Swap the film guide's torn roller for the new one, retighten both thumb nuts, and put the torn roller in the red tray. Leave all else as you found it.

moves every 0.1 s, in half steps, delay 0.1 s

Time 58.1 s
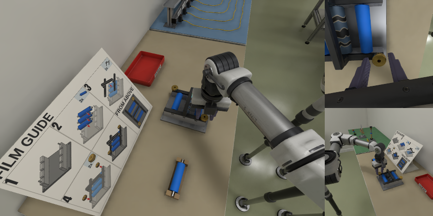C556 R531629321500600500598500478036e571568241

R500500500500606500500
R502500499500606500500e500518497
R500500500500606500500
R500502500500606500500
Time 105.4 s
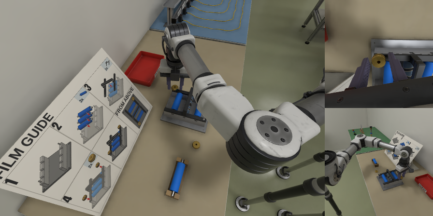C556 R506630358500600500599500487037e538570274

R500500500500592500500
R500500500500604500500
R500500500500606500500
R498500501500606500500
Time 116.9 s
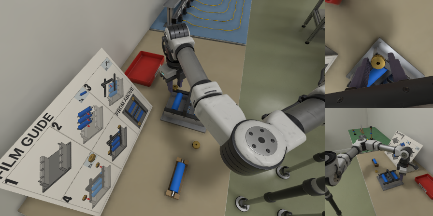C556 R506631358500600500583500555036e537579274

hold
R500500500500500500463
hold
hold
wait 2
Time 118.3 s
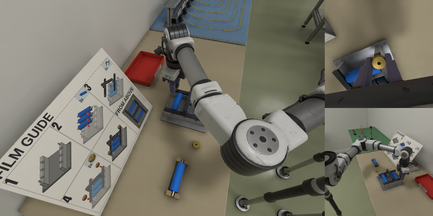C556 R505631358500600500542500591026e537578274

R501498502500392500500
R501498502500392500500e500498500
R501498502500392500500
R501498502500392500500
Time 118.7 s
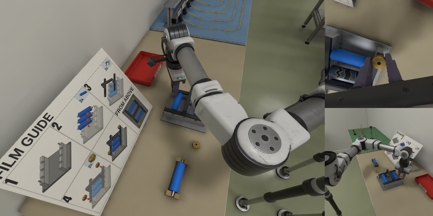C556 R505631358500600500469500595026e538576274

R501498504500392500500
R501498504500392500500
R500498503500392500500
R500498503500392500500
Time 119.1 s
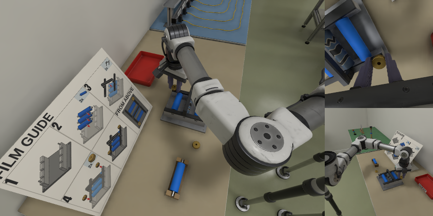C556 R506631358500600499412500548026e538575274

R500498503501392502500e502494499
R500498506501392502500
R500498506501392502500
R498498504501392502500
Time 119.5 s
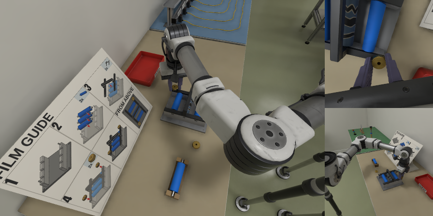C556 R506631358500600499403500476026e538573274

R498498504501392502500
R498498504501392502500e500496500
R498496504501392502500
R498496504501392502500
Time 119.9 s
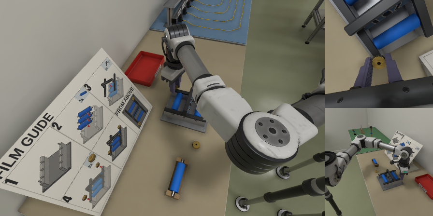C556 R506631358501600500446500416025e538571274

R497498503501392502500
R497498503501392502500
R497498503500392503500
R497496503498392501500
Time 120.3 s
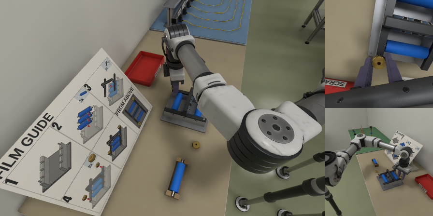C556 R506631358501600500517500402025e538569274

R497496503500392500500
R497496503500392500500e501488502
R498496501500392500500
R498496501498396501500
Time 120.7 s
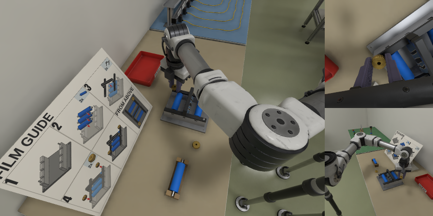C556 R506631358500600500580500440025e539566274

R498496501498414501500
R498496501500436500500
R500496500500464500500
hold
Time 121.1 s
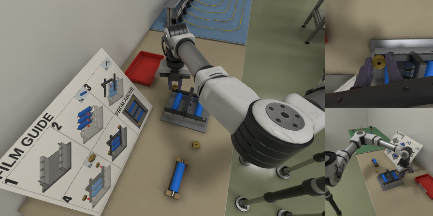C556 R506631358500600500600500491025e539563275

hold
hold
R500496500500500500515
R500496500500500500511
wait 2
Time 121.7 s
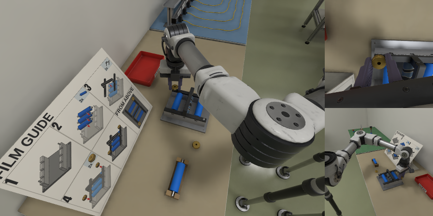C556 R506631358500600500600500493026e539563275

hold
hold
R500502500500512500500
R500502500500532500500
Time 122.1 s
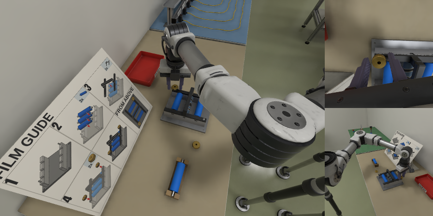C556 R506630358500600500600500492036e539563275

R500500500500558500500e499514496
R500500500500584500500
R500500500500600500500
R500500500500604500500
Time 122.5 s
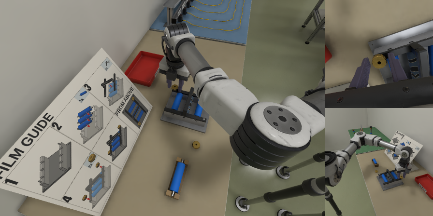C556 R506630358500600500586500449036e539565274

R500500500500606500500
R500500500500606500500
R500502500500606500500
R500502500500606500500e499520496
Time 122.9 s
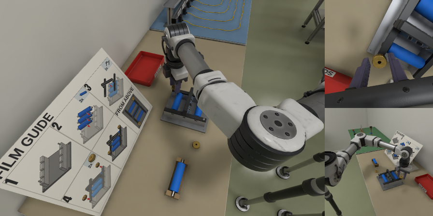C556 R506630358500600500529500404036e538568274

R500500500500606500500
R499500498500606500500
R500500500500606500500
R500502500500606500500
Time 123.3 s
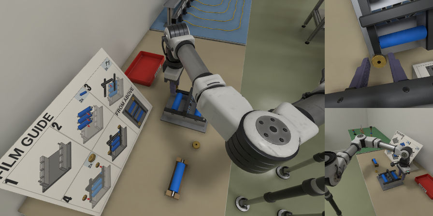C556 R505630358500600500456500410036e538571274

R500500500500608500500
R500500500500608500500
R502500499500606500500
R501500502500606500500
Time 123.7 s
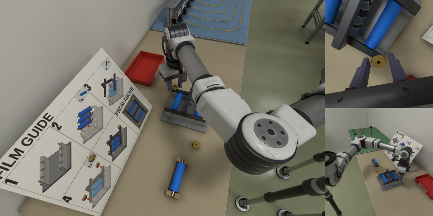C556 R506630358500600500406500465036e538572274

R501500502500606500500e497518503
R498500501500606500500
R500500500500606500500
R500500500500606500500
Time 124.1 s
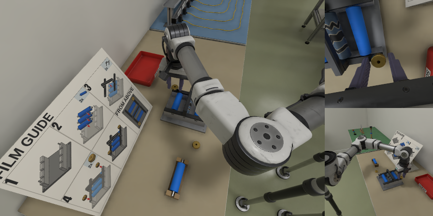C556 R506630358500600500407500538036e538575274

R500500500500606500500
R500500500500606500500
R500500500500606500500
R499500498500606500500
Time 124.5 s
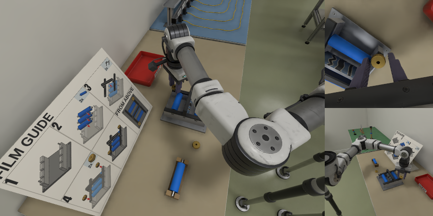C556 R506630358500600500458500591036e538576274

R499502498498606501500
R500500500498606501500e498512501
R501500502500606500500
R500500500500606500500
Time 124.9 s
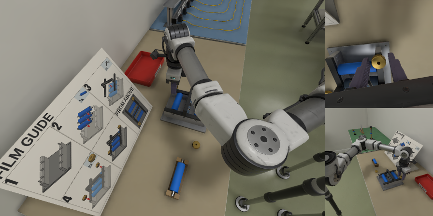C556 R506630358500600500531500595036e538577274

R499502498500596500500
R500500500500576500500
R500500500500548500500
R500500500500522500500
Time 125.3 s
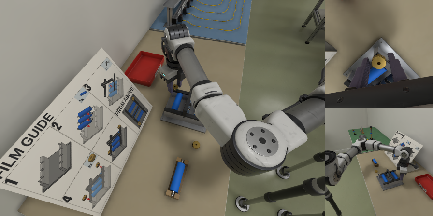C556 R506631358500600500580500560036e537578274

R500500500
hold
hold
R500500500500500500463
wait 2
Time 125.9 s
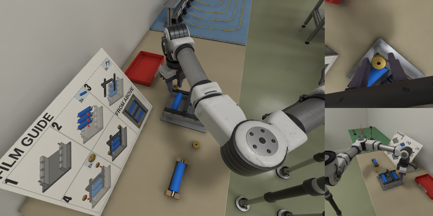C556 R506631358500600500583500556036e537578274

hold
hold
hold
R500500500500488500500
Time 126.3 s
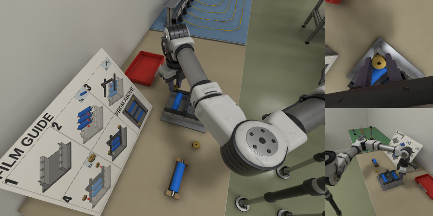C556 R506631358500600500583500556026e537578274

R500500500500470500500
R500500500500442500500
R500500500500416500500
R500500500500400500500
